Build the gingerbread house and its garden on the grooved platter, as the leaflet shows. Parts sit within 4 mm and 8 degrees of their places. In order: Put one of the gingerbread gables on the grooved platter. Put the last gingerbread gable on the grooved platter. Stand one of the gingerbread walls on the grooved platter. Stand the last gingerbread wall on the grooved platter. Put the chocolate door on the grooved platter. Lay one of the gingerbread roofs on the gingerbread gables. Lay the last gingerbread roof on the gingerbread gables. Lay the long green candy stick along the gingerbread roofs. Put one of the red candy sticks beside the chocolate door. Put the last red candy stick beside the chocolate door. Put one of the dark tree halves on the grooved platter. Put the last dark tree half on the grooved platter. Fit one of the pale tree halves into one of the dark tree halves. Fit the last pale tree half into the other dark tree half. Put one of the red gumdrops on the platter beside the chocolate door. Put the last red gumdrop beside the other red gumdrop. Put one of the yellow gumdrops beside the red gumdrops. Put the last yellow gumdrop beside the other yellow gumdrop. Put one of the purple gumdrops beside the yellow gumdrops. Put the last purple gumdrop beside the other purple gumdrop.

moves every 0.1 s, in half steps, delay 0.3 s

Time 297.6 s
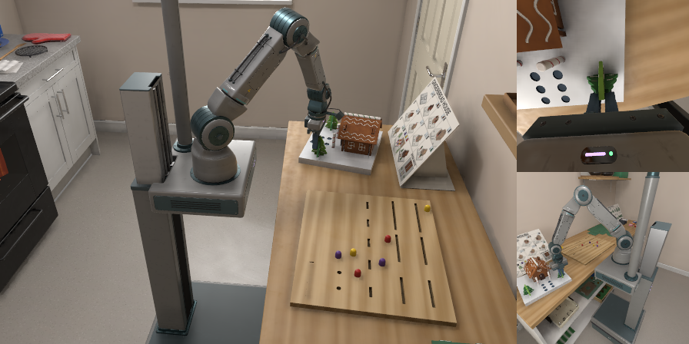C533 R551734649504600502468503405006e521604606

R500506500
R500500500
hold
hold
hold
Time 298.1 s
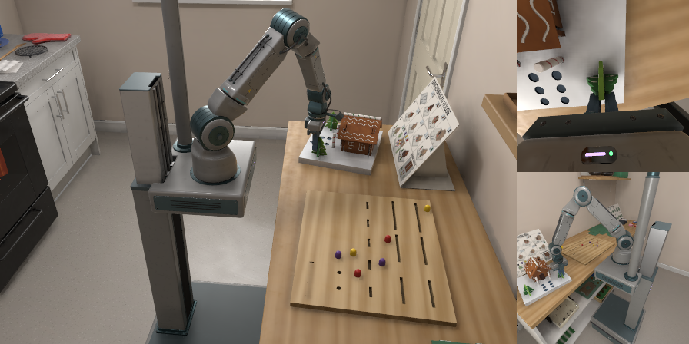C533 R551735649504600502467503405006e521604607

hold
hold
R500500500500500500526
hold
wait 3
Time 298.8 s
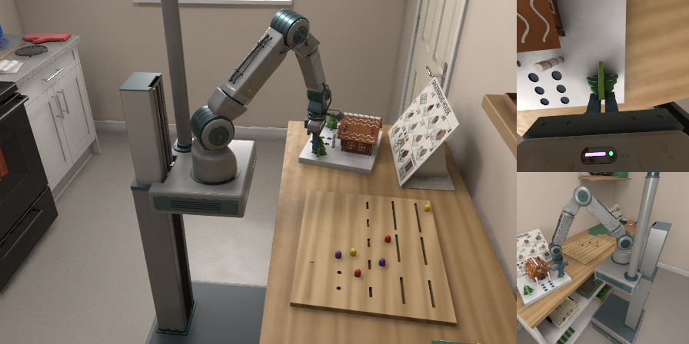C533 R551735649504600502467503405012e521604607

hold
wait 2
R499492499
R497482500
R496468501
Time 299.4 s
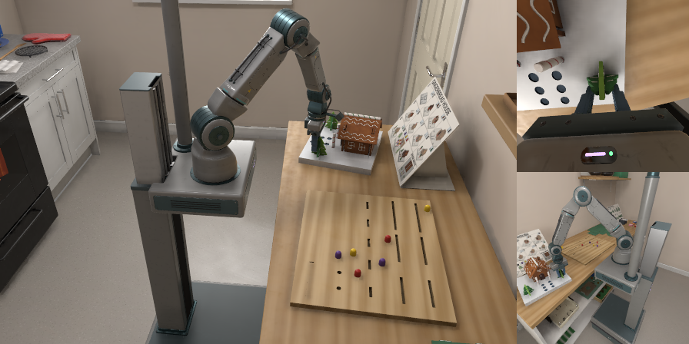C533 R551735649504600502467503405032e521604607

R496456501
R497440503
R500430500
R507440479
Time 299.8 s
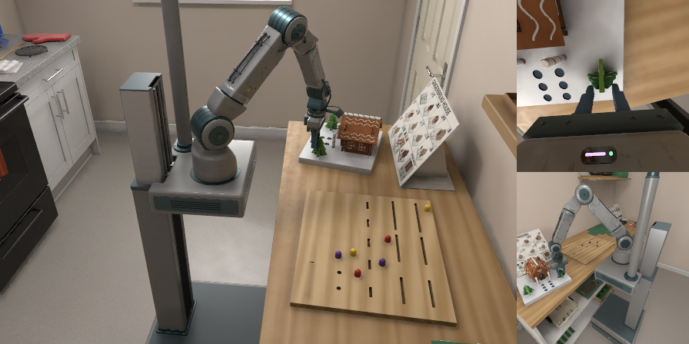C533 R550731649504600502468503405032e519602605

R516462453500500497500
R526486427499500496500
R531500411499500496500
R532504404499500496500
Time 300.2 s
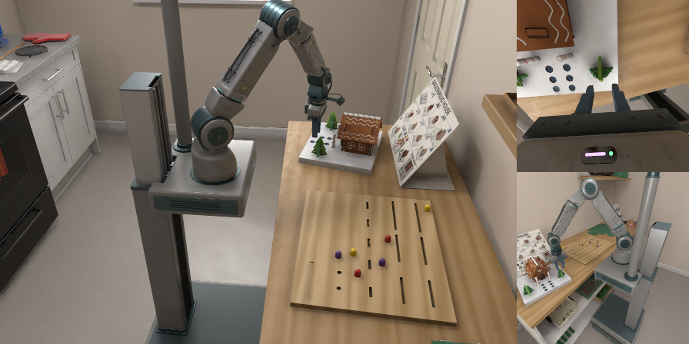C533 R551718647504600502468504405032e513596600

R531504403499500496500
R531506403497500494500
R531508403497500494500
R531510403497500494500
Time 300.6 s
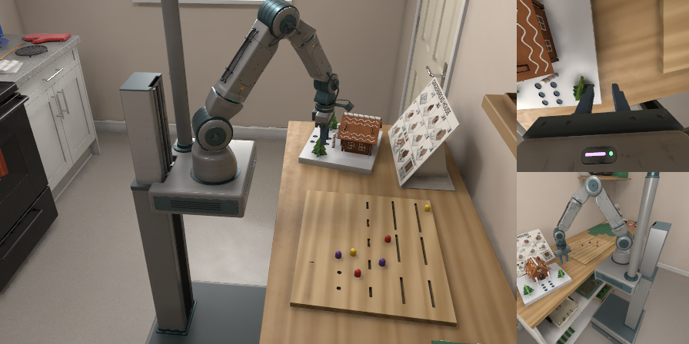C533 R558718629507600502468504405032e512592592

R534510400e510502453
R534508400499500496500
R535506401497500494500
R535508401497500494500
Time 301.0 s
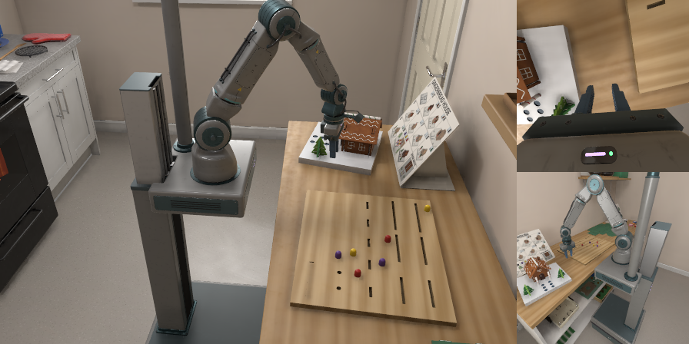C533 R564720609511599500468504405032e512591583

R539510403497500494500
R539512400497500494500
R535508401497500494500
R534506403497500494500
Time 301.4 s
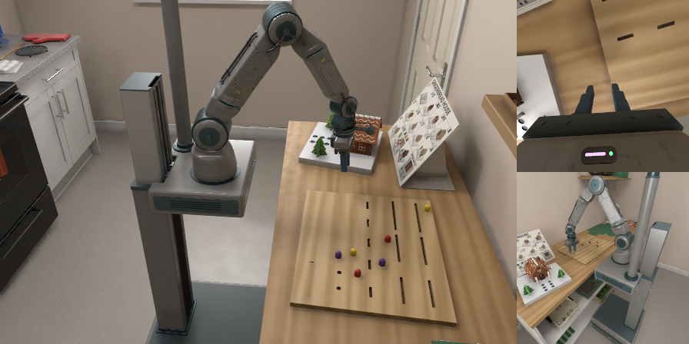C533 R572721588515599499468504405032e514592574

R536504403497500494500e509516444
R536506400499500496500
R535508399499500496500
R535508399497500494500
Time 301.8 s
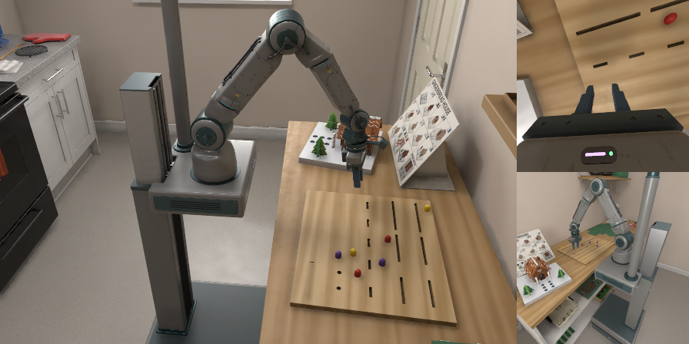C533 R580723568518598498468504405032e517594564

R536508400497500494500
R535508399499502493500
R532510399499502493500
R529518410497500494500
